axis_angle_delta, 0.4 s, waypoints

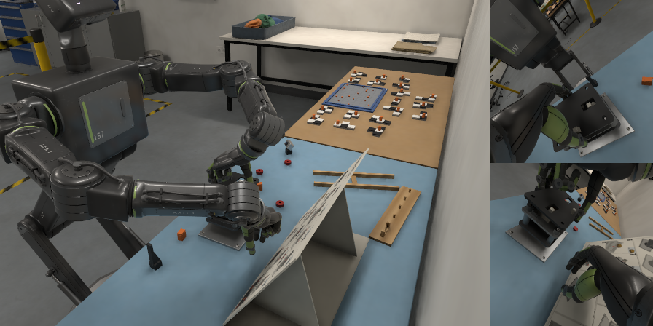R 576 -49 74, 0 0 -100, -10 99 0, 31, tips 15 24 125, 24 70 125, 6 69 125, -10 40 66, -21 39 59. L 451 59 133, 0 -1 -100, 100 0 0, 91, tips 15 5 124, 24 -101 125, 6 -101 125, -10 -43 56, -22 -42 51. Base. Camera 882 -639 673, -43 76 -50, 88 48 -2

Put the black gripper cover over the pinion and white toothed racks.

right position: 0.0 0.0 0.0; gripper: 3.1; thumb: 0.0 0.0 0.0; index: 0.0 0.0 0.0; ring: 0.0 0.0 0.0; little: 0.0 0.0 0.0
left position: -0.1 0.0 -0.6; gripper: 7.6; thumb: 0.1 -2.5 0.2; index: -0.1 1.2 0.3; middle: 0.0 1.2 0.1; ring: 0.0 0.0 0.0; little: 0.1 0.1 0.1
base: 0.0 0.0 0.0
